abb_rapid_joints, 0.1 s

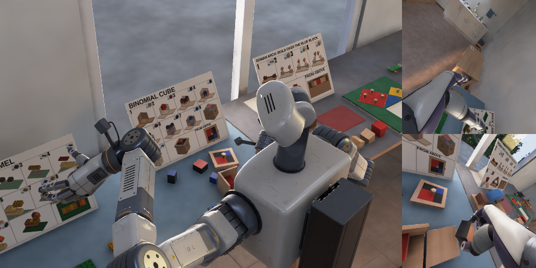R joints -5 44 -11 117 5 -90 79, 432 -407 826, 1 0 -100, 57 -82 0, 26, tips 15 17 124, 15 72 125, 7 45 63, -10 43 56, -22 41 51. L joints 27 120 9 137 -105 94 3, 403 438 1355, 93 16 -34, 28 -89 35, 96, tips 15 12 123, 21 -106 124, 4 -106 125, -13 -107 122, -28 -104 102. Torso joints 745. Base. Camera -484 860 2225, 54 -55 -63, -71 -71 1
T_ROB_R: MoveAbsJ [-5.5,44.1,-11.1,116.7,5.2,-89.9,78.9], vmax, fine, tool0;
T_ROB_R: g_MoveTo 25.8;
T_ROB_R: Set_thumb [15.0,17.4,124.4];
T_ROB_R: Set_index [15.2,71.8,125.3];
T_ROB_R: Set_middle [6.6,44.7,62.9];
T_ROB_R: Set_ring [-9.9,43.0,55.6];
T_ROB_R: Set_little [-21.8,41.3,50.8];
T_ROB_L: MoveAbsJ [27.2,120.4,9.3,137.0,-104.6,94.3,2.9], vmax, fine, tool0;
T_ROB_L: g_MoveTo 96.0;
T_ROB_L: Set_thumb [15.0,12.0,123.1];
T_ROB_L: Set_index [21.1,-105.6,124.2];
T_ROB_L: Set_middle [3.9,-106.2,125.3];
T_ROB_L: Set_ring [-12.6,-106.9,121.5];
T_ROB_L: Set_little [-28.1,-104.4,102.2];
Set_torso [744.9];
Set_base [0.0,0.0,0.0];

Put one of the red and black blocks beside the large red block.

T_ROB_R: MoveAbsJ [-7.7,40.5,-10.1,119.4,1.0,-91.1,87.4], vmax, fine, tool0;
T_ROB_R: g_MoveTo 10.3;
T_ROB_R: Set_thumb [16.1,35.1,121.3];
T_ROB_R: Set_index [17.2,54.5,121.3];
T_ROB_R: Set_middle [6.6,44.7,62.8];
T_ROB_R: Set_ring [-10.0,43.3,55.5];
T_ROB_R: Set_little [-21.4,41.3,50.7];
T_ROB_L: MoveAbsJ [27.2,120.4,9.3,137.0,-104.6,94.3,3.0], vmax, fine, tool0;
Set_base [0.0,-0.2,0.0];
